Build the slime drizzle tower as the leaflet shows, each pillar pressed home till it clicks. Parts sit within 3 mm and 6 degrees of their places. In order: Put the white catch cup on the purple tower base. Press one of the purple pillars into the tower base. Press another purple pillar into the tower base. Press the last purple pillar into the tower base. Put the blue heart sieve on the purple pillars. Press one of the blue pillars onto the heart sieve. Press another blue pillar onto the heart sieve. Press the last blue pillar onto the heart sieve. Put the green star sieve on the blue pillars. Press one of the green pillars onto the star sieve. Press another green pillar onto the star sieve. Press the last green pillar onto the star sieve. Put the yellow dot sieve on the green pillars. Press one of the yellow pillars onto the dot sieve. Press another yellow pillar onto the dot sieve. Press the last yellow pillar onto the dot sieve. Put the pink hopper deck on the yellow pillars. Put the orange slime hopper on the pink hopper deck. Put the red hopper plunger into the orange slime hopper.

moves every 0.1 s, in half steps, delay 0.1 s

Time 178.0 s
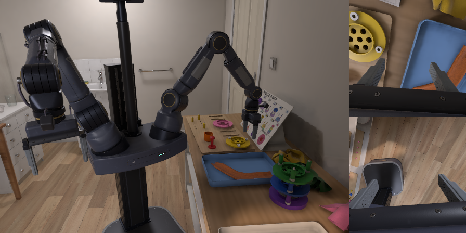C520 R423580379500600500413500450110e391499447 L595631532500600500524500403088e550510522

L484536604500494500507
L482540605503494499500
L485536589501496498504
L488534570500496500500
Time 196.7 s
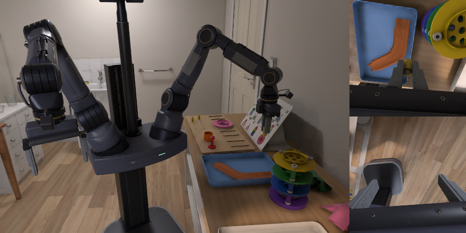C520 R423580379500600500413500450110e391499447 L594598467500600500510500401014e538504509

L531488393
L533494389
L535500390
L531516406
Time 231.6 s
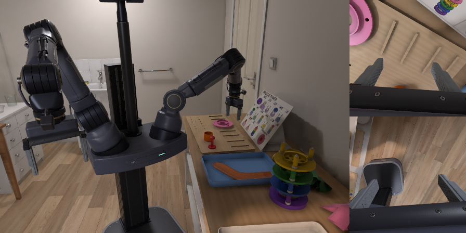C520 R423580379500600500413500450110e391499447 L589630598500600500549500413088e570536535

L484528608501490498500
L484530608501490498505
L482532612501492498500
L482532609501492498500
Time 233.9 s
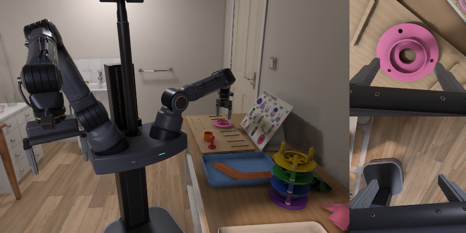C520 R423580380500600500413500450110e391499447 L584643637500600500559500419100e568559566

L496548500e504534504
L496556500e502534505
L496544500e500524504
L496526498e503518499
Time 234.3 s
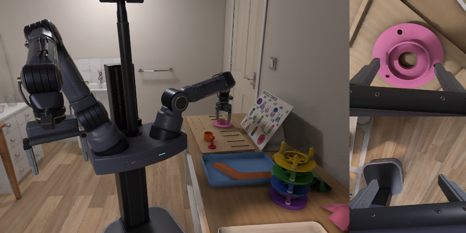C520 R423580380500600500413500450110e391499447 L583653638500600500559500419100e569565567

Le501506498
hold
L500500500501500498460
L498500499500500500460
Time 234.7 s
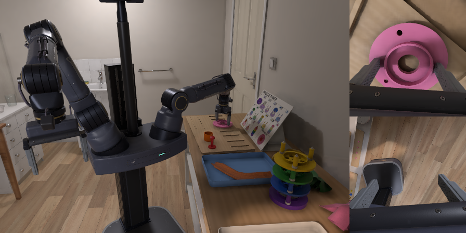C520 R423580380500600500413500450110e391499447 L583655637500600500559500419100e569566567

L498500499500500500460
hold
L498500499500500500460
L498500499500500500460
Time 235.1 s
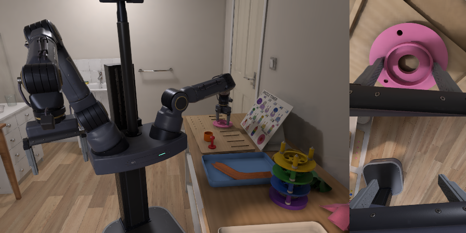C520 R423580379500600500413500450110e391499447 L583655637500600500559500419084e569566567

L498494499500500500490
L498468499500500500490
L497436501500500500490
L496406498
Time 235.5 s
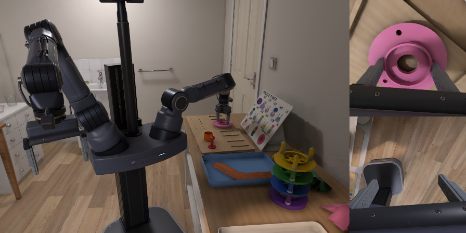C520 R423580380500600500413500450110e391499447 L583651637500600500559500419084e569562566

L496392496
L496402498e494452486
L496424503
L499456502
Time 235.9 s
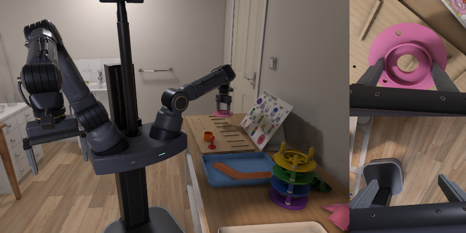C520 R423580379500600500413500450110e391499447 L583631637500600500559500419084e567551563

L497482501
hold
hold
L504494469500506500500
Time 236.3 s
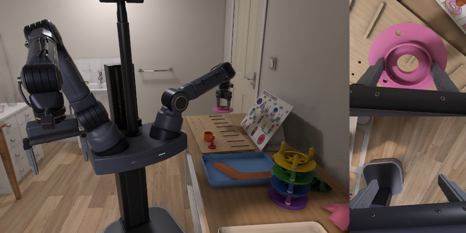C520 R423580380500600500413500450110e391499447 L583627637500600500559500419084e567550563

L513488433500510500500
L518478402500514500500
L518474388500516500500e509438406
L515474385500516500500e501438404
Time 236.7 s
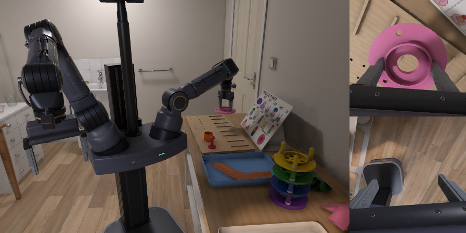C520 R423580380500600500413500450110e391499447 L586625622500600500553500415084e569539547

L514476386500516500500e489440410
L516476387500516500500e479442416
L517476390499516502500e473446424
L516476387497516501500e467446428
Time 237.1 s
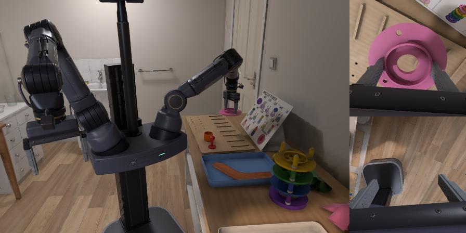C520 R423580379500600500413500450110e391499447 L589620598500600501543501410084e565527529

L514476386498516499500e461448429
L511476387500516500500
L514476386499518502500
L516476387499518502500
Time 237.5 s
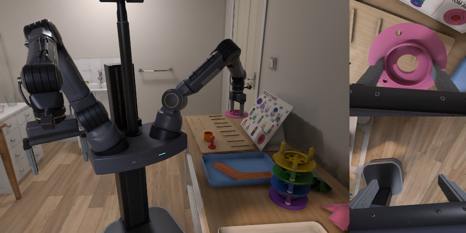C520 R423580379500600500413500450110e391499447 L592615574500600501532501405084e556516515

L517478385498516499500e455472442
L517478385498516499500
L517476384500516500500
L517476385500516500500
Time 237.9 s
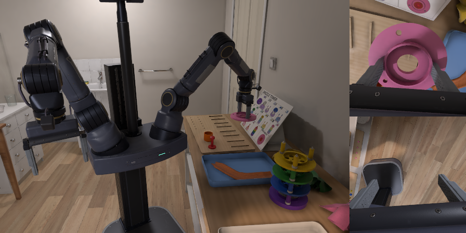C520 R423580379500600500413500450110e391499447 L596611550500600500519500402084e546511503

L516478387500516500500e463492448
L514478386497518501500e465498449
L514476382497518501500e467500450
L515476385500516500500
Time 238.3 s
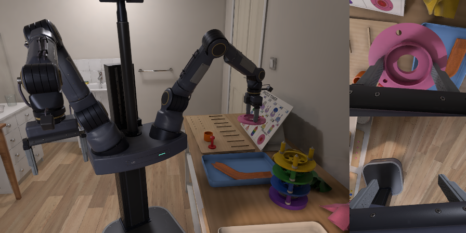C520 R423580379500600500413500450110e391499447 L599606526500600500507500400084e538510492

L518478388500516500500
L518480388498516499500
L518480386498516499500e485514459
L516480387500518500500e487520458
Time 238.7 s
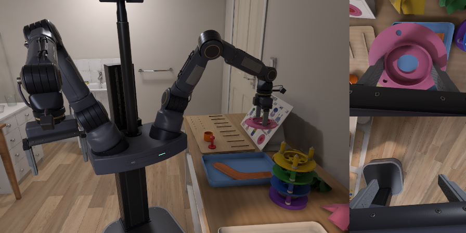C520 R423580379500600500413500450110e391499447 L603602501500600500496500400084e533511483

L514480386500518500500e491522460
L514482386498516499500e495524464
L516484387498516499500e502526465
L517488385498516499500e507532463
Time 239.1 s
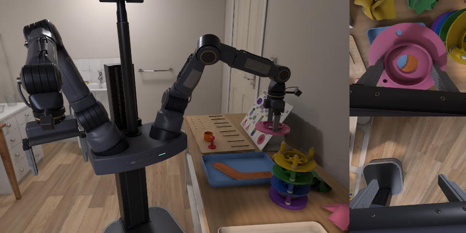C520 R423580379500600500413500450110e391499448 L606598477500600500484500401084e532516475

L514492386500516500500e512538463
L514496386500516500500e518544464
L518498388498516499500e525550468
L518504410498514499500e526546475
